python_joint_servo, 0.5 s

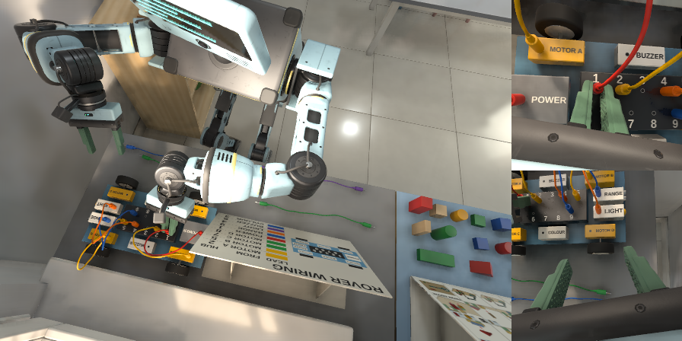R joints 147 52 -73 120 90 -90 50, 530 -198 925, 49 17 -86, 32 -95 0, 65. L joints 138 14 -88 89 66 -84 74, 650 9 807, 54 -2 -84, -3 -100 1, 12. Torso joints 182. Base. Camera 713 252 1565, -38 -9 -92, -34 94 5
right.servo_j([2.563, 0.916, -1.282, 2.096, 1.567, -1.578, 0.879])
right.gripper.move(0.065)
left.servo_j([2.401, 0.244, -1.538, 1.558, 1.152, -1.470, 1.300])
left.gripper.move(0.012)
torso.move(0.182)
base.move(0.000, 0.000, 0.000)

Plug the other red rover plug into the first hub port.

right.servo_j([2.564, 0.916, -1.281, 2.096, 1.569, -1.578, 0.880])
left.servo_j([2.401, 0.238, -1.533, 1.544, 1.171, -1.480, 1.285])
left.gripper.move(0.027)
